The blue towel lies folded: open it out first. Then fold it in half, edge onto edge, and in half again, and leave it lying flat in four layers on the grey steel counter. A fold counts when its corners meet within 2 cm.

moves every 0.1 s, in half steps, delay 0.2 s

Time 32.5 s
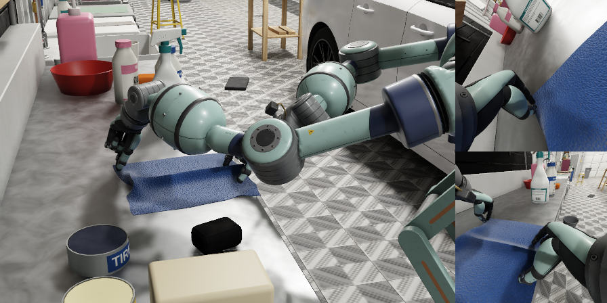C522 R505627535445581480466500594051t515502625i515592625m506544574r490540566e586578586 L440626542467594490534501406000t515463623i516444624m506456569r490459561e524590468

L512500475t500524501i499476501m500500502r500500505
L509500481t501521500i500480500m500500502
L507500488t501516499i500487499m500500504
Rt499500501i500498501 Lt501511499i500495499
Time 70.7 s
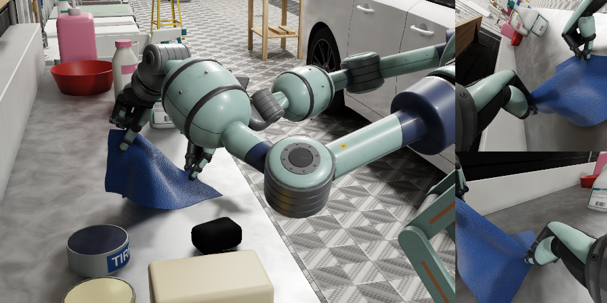C522 R481627529460577450422500562000t516539626i516552626m506545563r490543556e588587585 L451598501459590488531501405000t514466625i517451625m507454562r489456556e529583426

R529474492506508496500t502529487i506472486e492476501 L506498494
R535462490508510495500t501521492i504480492e488454505 L506496494502496500500
R541460489509512491500t500518494i503484494e486444503 L508496495502496500500
R543454487509514491500t500519493i503482493e484442497 L508498495500496500500
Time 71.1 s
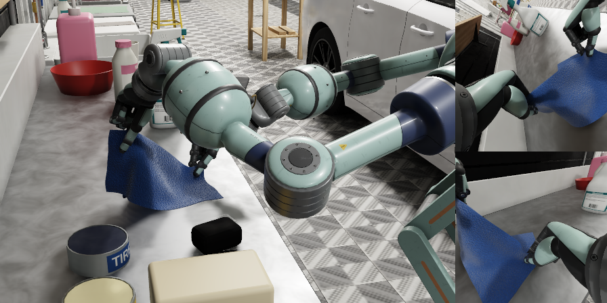C522 R485623528459579455425499566000t516539626i516553626m506545563r490543556e588583587 L452597501460591487532501405000t514466625i517451625m507454562r489456556e529582425

R543450485511516489500t501523491i504480491 L506498494500496500500
R545450483513520487500t500526490i502477490 L506500494
R546448479513522483500t500529488i502475488 L508500497
R544446479513526481500t501531486i505471486e479450451 L510498499
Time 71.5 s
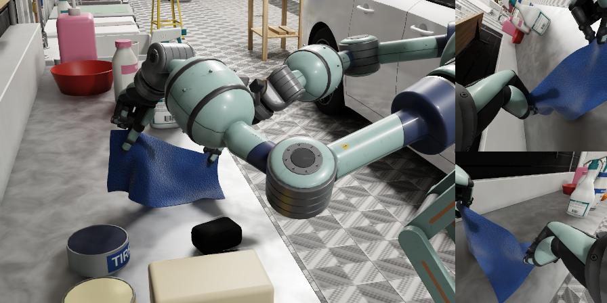C522 R494613526461585466434500575000t517538626i517553626m506545563r490543556e585572585 L453597500460591486535501406000t514466625i517451625m507454562r489456556e530582424

R540446479513526481500t502534484i506469484e480438445 L510498501
R533450480513526481500e484442441 L508498501e490508523
R529452480511528479500i506470484e488446433 L508498501e491504521
R525452480509528481500t501526490i504478490e491450429 L510496501
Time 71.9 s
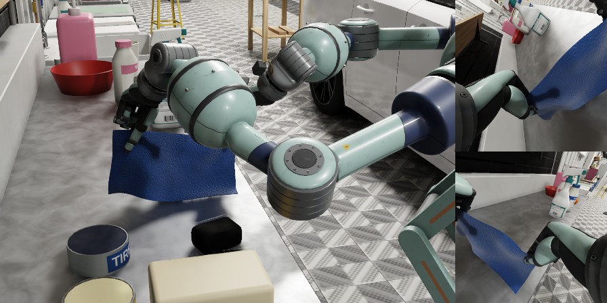C522 R502603523468593481450500586000t517538626i517552626m506545563r490543556e581559575 L454598500460591486535501406000t514466625i517451625m507454562r489456556e530583424

R523458486509524483500t500518494i503485494 L510498501
R515476493505514490500i503484494
hold
hold
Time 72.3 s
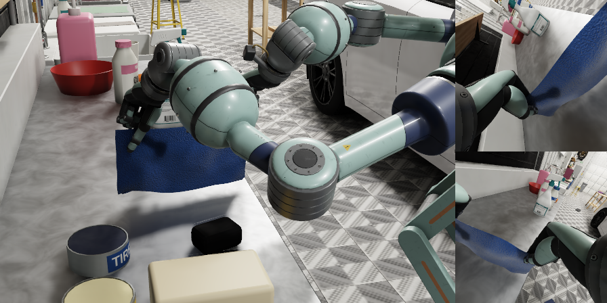C522 R506595520476597491464500593000t518538626i518553626m506545562r490543556e580551565 L455597501460591486535501406000t514466625i517451625m507454562r489456556e530582423

hold
hold
R504498496 L504498496
hold
